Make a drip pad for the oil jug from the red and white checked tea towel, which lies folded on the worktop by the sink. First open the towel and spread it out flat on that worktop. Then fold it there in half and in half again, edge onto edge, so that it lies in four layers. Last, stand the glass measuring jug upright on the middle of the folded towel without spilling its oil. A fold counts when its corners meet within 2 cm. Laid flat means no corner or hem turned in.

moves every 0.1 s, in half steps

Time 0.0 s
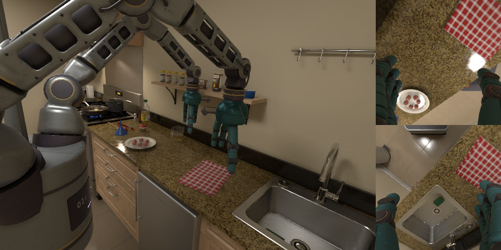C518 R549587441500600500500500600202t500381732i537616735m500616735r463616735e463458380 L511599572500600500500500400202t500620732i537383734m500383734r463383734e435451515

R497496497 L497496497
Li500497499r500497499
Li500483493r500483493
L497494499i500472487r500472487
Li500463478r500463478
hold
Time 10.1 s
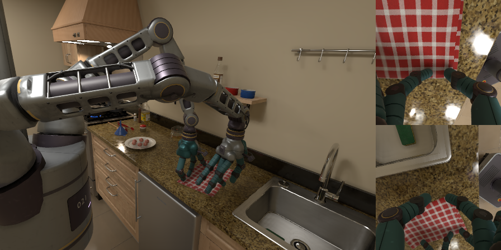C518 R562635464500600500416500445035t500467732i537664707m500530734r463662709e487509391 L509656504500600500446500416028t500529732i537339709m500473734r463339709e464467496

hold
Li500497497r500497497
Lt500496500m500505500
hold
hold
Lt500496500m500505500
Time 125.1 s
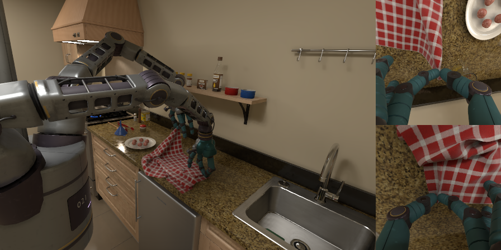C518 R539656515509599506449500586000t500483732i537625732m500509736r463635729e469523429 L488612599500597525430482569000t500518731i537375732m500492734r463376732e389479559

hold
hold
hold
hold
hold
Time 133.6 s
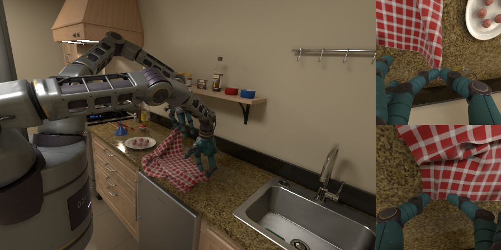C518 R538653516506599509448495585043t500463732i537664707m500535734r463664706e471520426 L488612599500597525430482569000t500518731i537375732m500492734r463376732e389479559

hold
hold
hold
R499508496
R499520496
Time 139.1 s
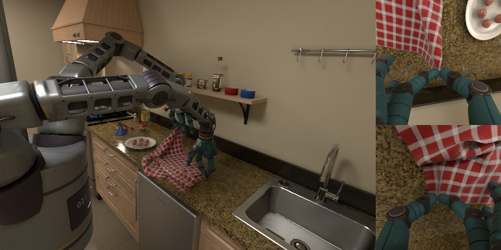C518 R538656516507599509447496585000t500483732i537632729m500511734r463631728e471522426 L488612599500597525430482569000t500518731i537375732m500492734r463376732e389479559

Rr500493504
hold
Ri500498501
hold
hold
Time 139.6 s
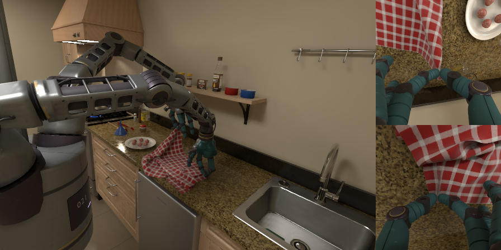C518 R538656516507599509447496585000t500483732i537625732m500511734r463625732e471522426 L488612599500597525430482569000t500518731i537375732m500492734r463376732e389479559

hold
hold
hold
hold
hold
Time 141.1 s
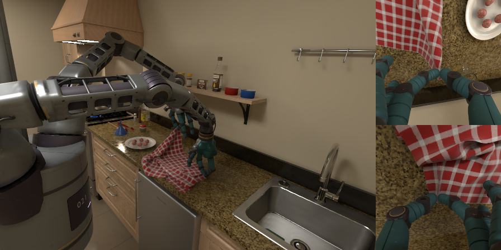C518 R538656516507599509447496585000t500483732i537624732m500511734r463625732e471522426 L488612599500597525430482569000t500518731i537375732m500492734r463376732e389479559

hold
hold
hold
hold
hold
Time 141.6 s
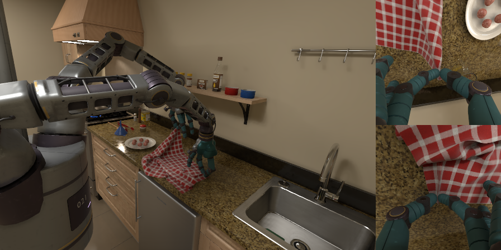C518 R538656516507599509447496585000t500483732i537624732m500511734r463625732e471522426 L488612599500597525430482569000t500518731i537375732m500492734r463376732e389479559

hold
hold
hold
hold
hold
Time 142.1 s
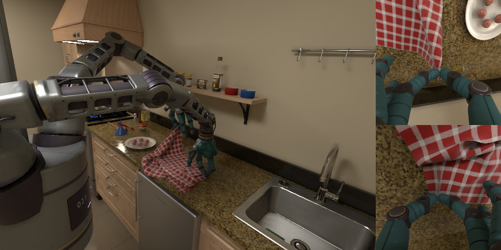C518 R538656516507599509447496585000t500483732i537624732m500511734r463625732e471522426 L488612599500597525430482569000t500518731i537375732m500492734r463376732e389479559

hold
hold
hold
hold
hold
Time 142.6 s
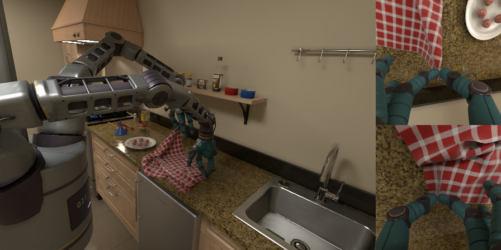C518 R538656516507599509447496585000t500483732i537624732m500511734r463625732e471522426 L488612599500597525430482569000t500518731i537375732m500492734r463376732e389479559

hold
hold
hold
hold
hold
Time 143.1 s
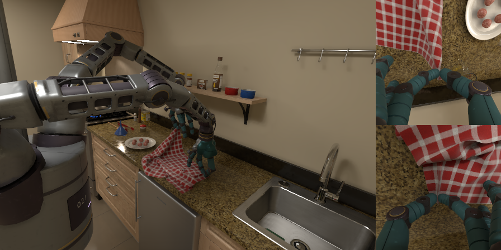C518 R538656516507599509447496585000t500483732i537624732m500511734r463625732e471522426 L488612599500597525430482569000t500518731i537375732m500492734r463376732e389479559

hold
hold
hold
hold
hold
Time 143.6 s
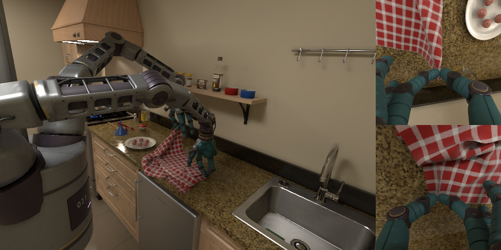C518 R538656516507599509447496585000t500483732i537624732m500511734r463625732e471522426 L488612599500597525430482569000t500518731i537375732m500492734r463376732e389479559

hold
hold
hold
hold
hold
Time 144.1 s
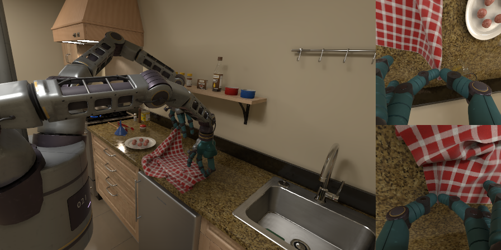C518 R538656516507599509447496585000t500483732i537624732m500511734r463625732e471522426 L488612599500597525430482569000t500518731i537375732m500492734r463376732e389479559

Le515494494
Le526478484
Le532470477
L499494496e533470475
Le533472475
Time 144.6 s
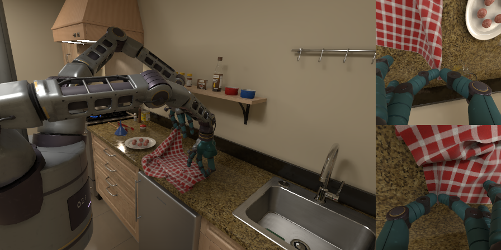C518 R538656516507599509447496585000t500483732i537624732m500511734r463625732e471523426 L488613599500597525430482569000t500518731i537375732m500492734r463376732e394472554

Le534476477
Le534478477
Le529484481
hold
hold
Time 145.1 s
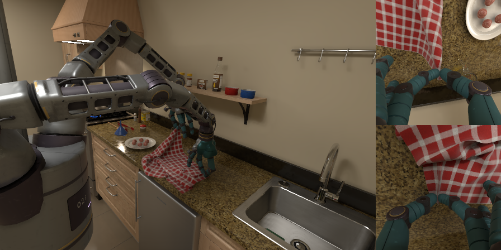C518 R538656516507599509447496585000t500483732i537624732m500511734r463625732e471523426 L488612599500597525430482569000t500518731i537375732m500492734r463376732e400465548

hold
hold
hold
hold
hold
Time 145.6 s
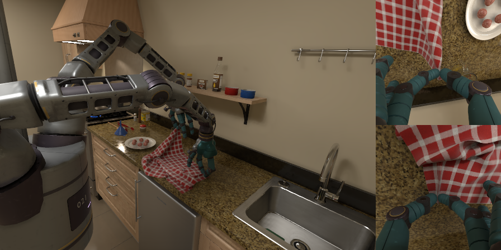C518 R538656516507599509447496585000t500483732i537624732m500511734r463625732e471523426 L488612599500597525430482569000t500518731i537375732m500492734r463376732e400465548

Le513504500
Le521496492
Le527492486
Le529492485
Le528492483
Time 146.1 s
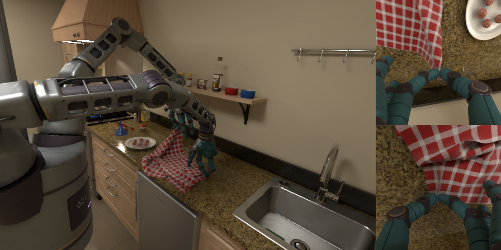C518 R538656516507599509447496585000t500483732i537624732m500511734r463625732e471523426 L488613599500597525430482569000t500518731i537375732m500492734r463376732e404462544

Le528492483
Le529494485
Le529496485
Le529496485
R499484492 L490488491500500500500
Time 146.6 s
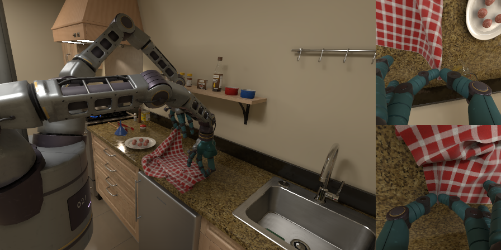C518 R538656516507599509447496585000t500483732i537624732m500511734r463625732e471523426 L488613599500597525430483569000t500518731i537375732m500492734r463376732e409458539

R502452482501496497500 L478478480497500497500
R507420474502492495500 L466470470496500495500
R508404469505490496500 L459466464494500496500
R509408467504490499500 L458464462494500496500
R510414464502492499500 L464466466494500496500
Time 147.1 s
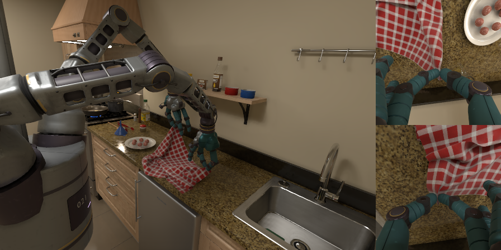C518 R540640510510599512442496581000t500483732i537624732m500511734r463625732e473505418 L481607593504597522430487570000t500518731i537375732m500492734r463376732e402450533

R507416466501492497500 L465466468494500496500
R504414464501494497500 L463462469493500498500
R500414460501494497500 L460458466
R500416453499496498500 L461456463495498498500
R499418451499496498500 L463456463
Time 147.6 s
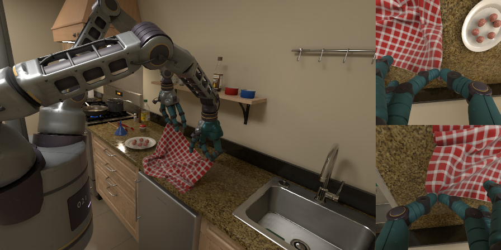C518 R542620501513598515437496578000t500483732i537624732m500511734r463625732e472486406 L473598585507598519429491570000t500518731i537375732m500492734r463376732e393440524

R499420451501496497500 L462454465495500498500
R498420454501494497500 L462454467
R500420453499494498500 L460454468496500500500
R500418453499496498500 L463454464495500498500
R499420451501496497500 L463454464
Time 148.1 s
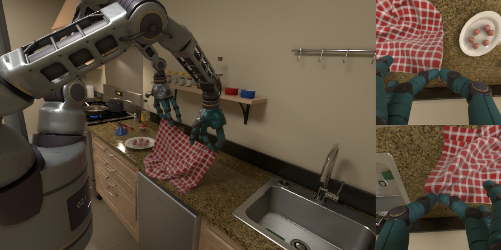C518 R542601490516597517434498575000t500483732i537624732m500511734r463625732e468470392 L464587576510598517429495570000t500518731i537375732m500492734r463376732e385431511

R497420452501496497500 L463454464494500500500
R499420451501496497500 L462454465494498500500
R498420454499496498500 L462456465495500498500
R495420453499494498500 L462454467495500498500
R491420452501496497500 L462450465
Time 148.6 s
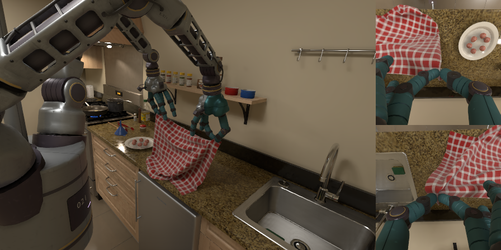C518 R541581478519596519430499572000t500483732i537624732m500511734r463625732e462457379 L455577568512598514429499571000t500518731i537375732m500492734r463376732e379423495

R484422451501498497500 L459446464
R474426452503498497500 L455442459497500499500
R467430450503498497500 L452436456499500498500
R462432450503500497500 L452432456
R459430451503500497500 L451432454500500500500
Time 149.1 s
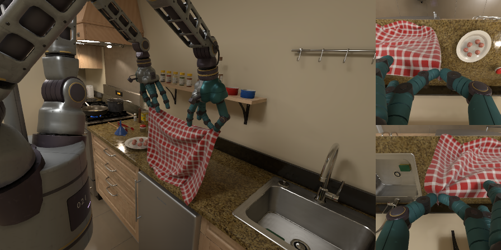C518 R536564466523595523429500571000t500483732i537624732m500511734r463625732e451444363 L445563558514598514429500570000t500518731i537375732m500492734r463376732e370418474

R457432452503500497500 L453434458500500500500
R457432452503500497500 L453434458500500500500e468494418
R457434452 L450432457501500502500
R457432452502500499500 L450432457501500502500
R457434452504500499500 L453432458500500500500
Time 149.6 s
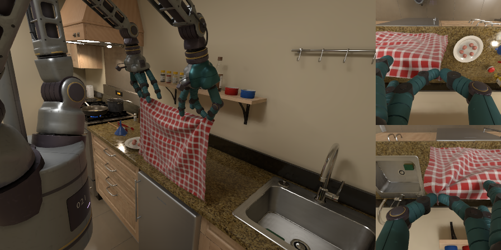C518 R525548455526593526429500571000t500483732i537624732m500511734r463625732e436433349 L433546548516597516429500571000t500518731i537375732m500492734r463376732e359417451

R457432452504500499500 L453434458
R459436453504500499500 L453438460500498500500e471512432
R464442460502500499500 L459442464e477512438
R470452464502500499500 L465450468e482512451
R474460471502500499500 L471458474499500503500e482510464
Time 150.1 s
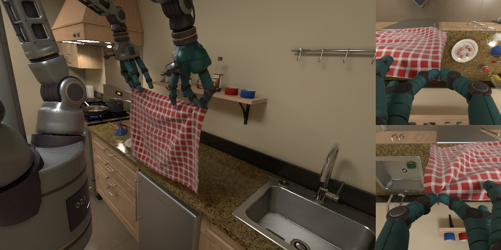C518 R516533445530591530429500571000t500483732i537624732m500511734r463625732e420426337 L423532538518597518429500570000t500518731i537375732m500492734r463376732e350421432

R482470481 L479472482e490506478
R490484491 L488484490e497502492
R497494497 L495494498e503498503
Le507498506
Rt500507497i500499500m500487495r500499500
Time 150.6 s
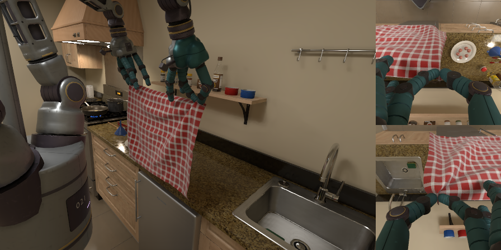C518 R514530442530590530429499571000t500483732i537624732m500511734r463625732e416425335 L420529536517597517429500570000t500518731i537375732m500492734r463376732e348422429

Rt500505498m500491497
Ri500502499r500502499
Ri500504498
Rr500504498
Ri500503499
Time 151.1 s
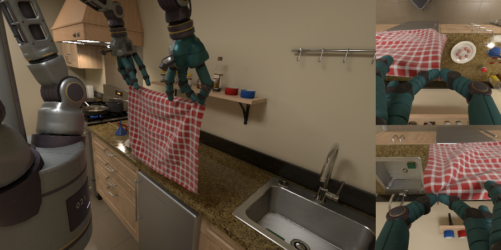C518 R513530442530591530429500571000t500483732i537626731m500511735r463626731e416425335 L420529536517597517429500570000t500518731i537375732m500492734r463376732e348422429

hold
hold
Rr500501500
hold
R497502497 L497502497
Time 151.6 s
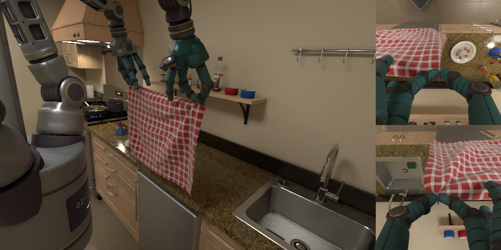C518 R514530442530591530429499571000t500483732i537628731m500511735r463629730e416425335 L420529536516597517429500570000t500518731i537375732m500492734r463376732e348422429

R497514497e501516502 L497512499e500516500
R497530497e501532502 L497528499e500532500
R497544497e503546501 L497542497e500546500
R499550498r500499500e504546500 L497550497e501546502
R497552497e505546502 L497554497e501544502
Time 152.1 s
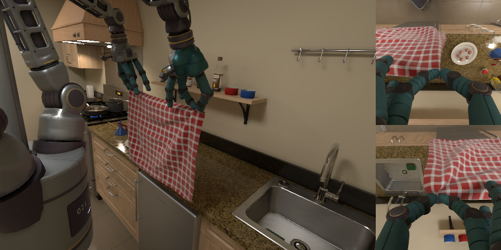C518 R514539442529591530429499571000t500483732i537628731m500511735r463628731e417433335 L420537536516597517429500570000t500518731i537375732m500492734r463376732e348429429

R497548497e503546501 L497548497e501544502
R497540497r500501500e500546500 L497542497e500544500
R497538497e502546499 L497538497e499546498
R497538497e502546499 L497538497e500546500
R499542496e503546501 L497542499e500546500
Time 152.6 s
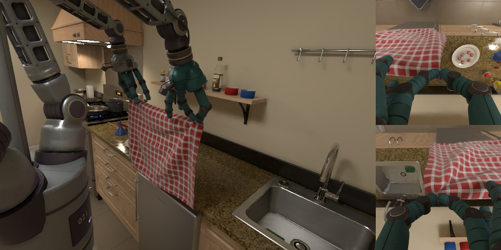C518 R513551442530591530429500571000t500483732i537628731m500511735r463629731e417444335 L420549536517597517429500570000t500518731i537375732m500492734r463376732e348441429

R499544498e503546501 L497544499e500546500
R497542499e503546501 L497542497e502546499
R497540497e502546499 L497540497e502546499
R497538497e500546500 L497538497e502546499
R497532497e500546500 L497532497e501546497
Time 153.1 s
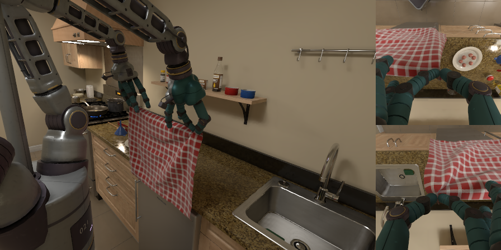C518 R514562442530591530429500571000t500483732i537628731m500511735r463629731e417456335 L420561536516597517429500570000t500518731i537375732m500492734r463376732e348452429

R497520499e500534500 L497518499e501534497
hold
R497496497
R497496497r500499500
hold
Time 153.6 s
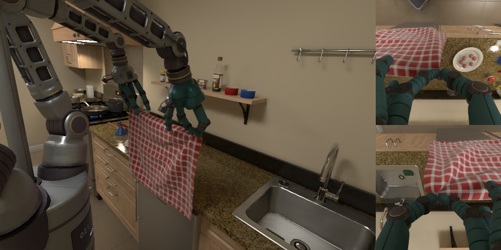C518 R513564442530591530429500571000t500483732i537628731m500511735r463628731e416460335 L420563536516597517429500570000t500518731i537375732m500492734r463376732e348456429

hold
Rr500501500
hold
R504502505 L503502503501500497500
R526518525501500497500 L524520525
